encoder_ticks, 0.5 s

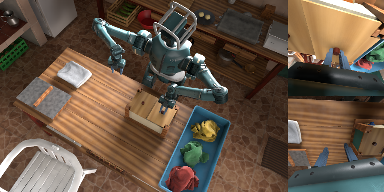R joints 136 71 -111 132 -67 94 -135, 316 -262 321, 8 2 -100, -25 97 0, 50. L joints 122 40 -126 140 -114 66 -77, 376 147 199, 45 0 -89, 1 100 0, 21. Torso joints 423. Base. Camera 1020 252 1548, -45 -18 -88, -47 88 6
3600,2853,788,3551,1288,3120,515,50,3436,2504,615,3641,755,2803,1176,21,423,0,0,2048

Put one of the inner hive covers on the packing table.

3600,2854,788,3551,1288,3120,515,50,3481,2520,646,3643,828,2817,1135,0,423,0,0,2048
